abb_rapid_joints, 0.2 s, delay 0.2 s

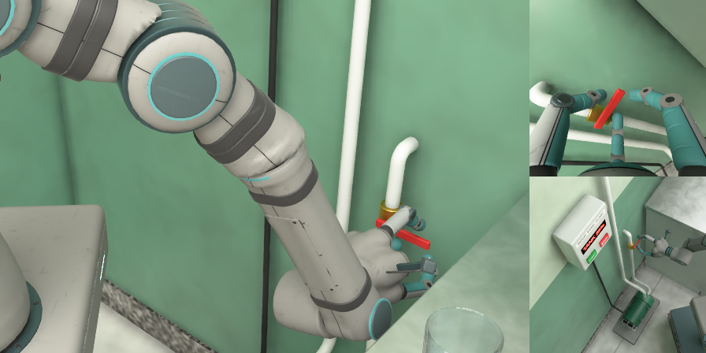R joints -14 24 83 47 143 56 16, 606 349 718, 69 69 -21, -15 -15 -98, 46, tips 0 -33 179, 28 17 179, -29 16 179. Camera 273 -581 1431, 9 85 -53, 100 -9 2
MoveAbsJ [-14.0,24.0,83.2,46.9,142.9,56.3,15.8], vmax, fine, tool0;
g_MoveTo 46.2;
Set_thumb [0.0,-32.8,179.2];
Set_index [28.4,16.7,178.6];
Set_middle [-28.7,16.4,179.0];

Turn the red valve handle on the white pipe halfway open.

MoveAbsJ [-14.0,24.2,83.1,46.8,142.8,56.2,15.8], vmax, fine, tool0;
g_MoveTo 28.2;
Set_thumb [0.0,-22.0,179.1];
Set_index [21.5,12.2,178.6];
Set_middle [-20.0,11.3,179.0];
